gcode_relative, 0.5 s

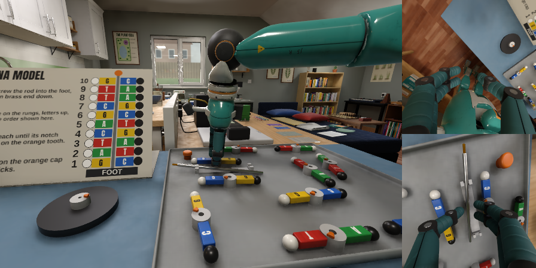R 547 -237 53, 21 -5 -98, 85 -48 20, 17, tips 0 -18 145, 12 16 146, -12 16 147. L 364 248 346, -1 0 -100, 45 -89 0, 30, tips 0 24 146, 12 -23 147, -12 -23 147. Base. Head -24 15. Camera 191 -38 217, 88 -39 -26, -40 -91 0

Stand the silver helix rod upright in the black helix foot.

T1 G91 G1 X2.4 Y0.6 Z-13.7 A-0.7 B-0.3 C0.5 S12.9
T1 M100 (thumb) 0.0 3.1 -0.5
T1 M100 (index) 0.0 -2.6 -0.5
T1 M100 (middle) 0.0 -2.6 -0.5
T2 G91 G1 X0.0 Y0.0 Z0.0 A0.0 B0.0 C0.0 S30.5
